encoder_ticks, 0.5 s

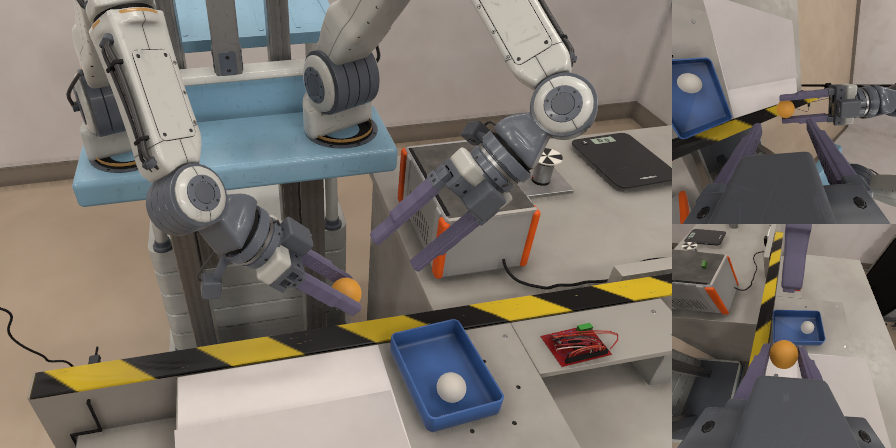R joints -17 31 109 66 48 -123, 675 110 164, 0 71 -71, 100 0 0, 39. L joints 23 26 102 41 77 -42, 674 179 228, -1 -70 -71, 0 -71 70, 65. Torso joints 770. Camera 1184 -3 700, -76 15 -63, 20 98 0
1851,2397,3289,2801,2589,649,39,2305,2344,3205,2520,2928,1575,65,770

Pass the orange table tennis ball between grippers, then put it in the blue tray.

1851,2396,3288,2799,2590,651,38,2274,2356,3238,2546,2879,1561,65,770
